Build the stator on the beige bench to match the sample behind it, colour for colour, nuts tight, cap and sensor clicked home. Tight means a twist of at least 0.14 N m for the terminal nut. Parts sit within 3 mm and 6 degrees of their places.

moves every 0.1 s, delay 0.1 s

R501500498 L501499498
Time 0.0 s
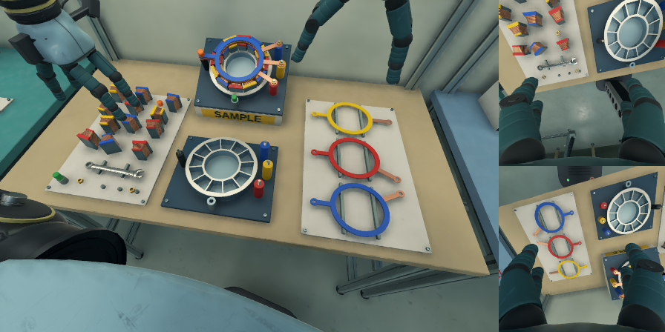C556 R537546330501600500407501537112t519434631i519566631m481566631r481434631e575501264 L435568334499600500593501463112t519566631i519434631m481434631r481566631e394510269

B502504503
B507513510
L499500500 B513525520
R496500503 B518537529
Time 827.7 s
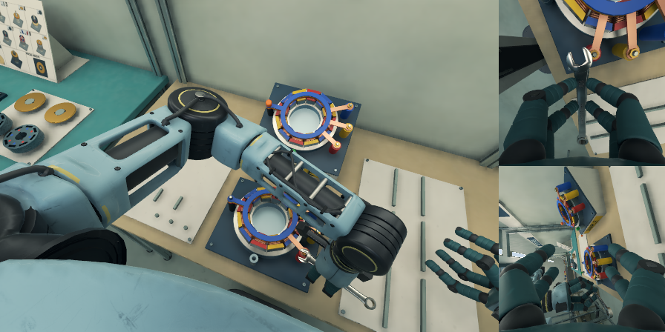C556 R598615280445525580515597480069t519457631i519543631m481542631r481458631e622538191 L541631275500600499557501582009t519512631i519487631m481488630r481512631e478568320

L478496515500474500500
L478497514500474500500
L477498514500474500500
L477498515500474500500
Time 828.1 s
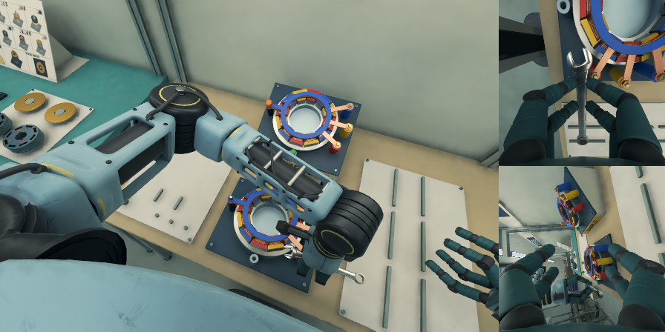C556 R598615280445525580515597480069t519457631i519543631m481542631r481458631e622538191 L535630280501600499532501595009t519512631i519487631m481488630r481512631e470569323

L475498516500474501500
L474498517500474501500
L473498517500474501500
L473497518500473500500
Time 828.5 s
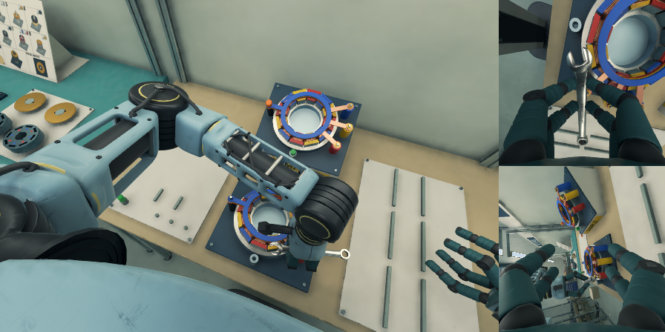C556 R598615280445525580515597480069t519457631i519543631m481542631r481458631e622538191 L527630285501600499504501600009t519512631i519487631m481488630r481512631e460570325

L472497518500473500500
L472498518500474500500
L471499518500474500500
L471499519501474501500e466495501
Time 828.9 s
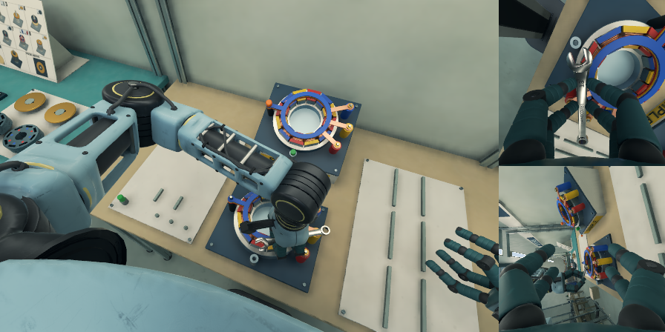C556 R599615280445525580515597480069t519457631i519543631m481542631r481458631e622538191 L519629291501600499476501597009t519512631i519487631m481488630r481512631e449570326

L470499519501474501500
L470499519500474501500
L470499520500474500500
L471499520500474500500
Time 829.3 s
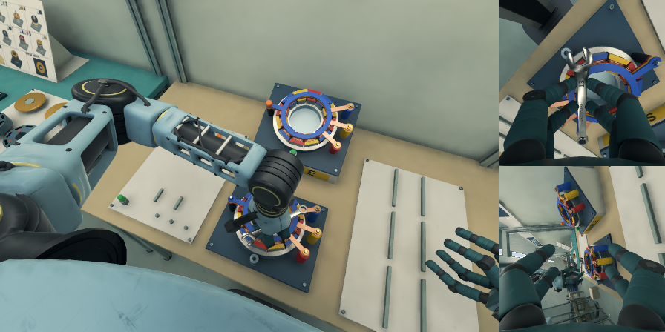C556 R599615280445525580515597480069t519457631i519543631m481542631r481458631e622538191 L511629297501600500450501586009t519512631i519487631m481488630r481512631e438568325

L471499520500474500500
L472499519500474500500
L472499519500474500500
L470499518500474501500
